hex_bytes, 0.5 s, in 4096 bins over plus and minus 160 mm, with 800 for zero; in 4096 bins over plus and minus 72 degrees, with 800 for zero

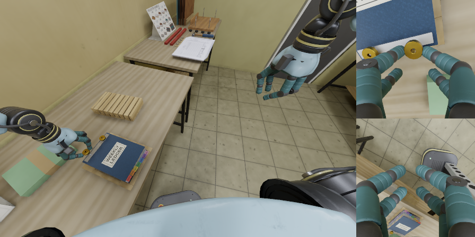R 290 254 288, 0 100 0, 34 0 -94, 12, tips 18 -21 131, 19 8 131, -19 8 131, -19 -21 131. L -400 471 190, 4 100 4, -58 6 -81, 20, tips 19 15 131, 19 -21 133, -19 -28 131, -19 28 131. Base. Camera 570, 0 80 59, 100 0 0

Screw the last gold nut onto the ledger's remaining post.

800800800800800800E2F80080080080080080080080080080080080080380D88F800800800F2C800800800800800800800800800800800800800800800
